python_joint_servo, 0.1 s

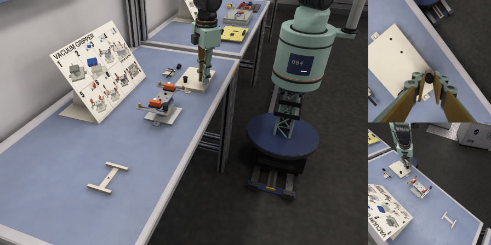R joints 33 41 110 -1 29 12, 633 -401 59, -1 0 -100, 70 71 -1, 20. Torso joints 155. Base. Camera 1777 -49 682, -75 -29 -59, -36 93 0
arm.servo_j([0.584, 0.709, 1.926, -0.014, 0.508, 0.209])
arm.gripper.move(0.020)
torso.move(0.155)
base.move(0.000, 0.000, 0.000)

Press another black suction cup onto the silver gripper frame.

arm.servo_j([0.584, 0.690, 1.916, -0.014, 0.540, 0.209])
arm.gripper.move(0.000)
